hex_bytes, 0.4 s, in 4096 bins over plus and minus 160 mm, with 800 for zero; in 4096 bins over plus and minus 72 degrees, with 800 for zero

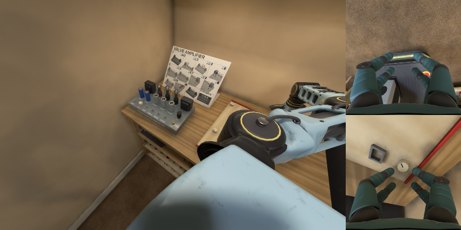R 620 532 398, 21 98 -4, 18 0 98, 35, tips 18 -26 131, 19 25 131, -19 25 131, -19 -25 131. L -217 981 -308, 7 100 -7, -60 10 79, 40, tips 19 28 131, 19 -28 131, -19 -28 131, -19 27 131. Base. Head -47 50. Camera 1399, 0 77 64, 100 0 0

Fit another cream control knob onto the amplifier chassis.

81E7FF85D800800800AF4800800800800800800800800800800800800800800800800800800A42800800800800800800800800800800800800800800800800800
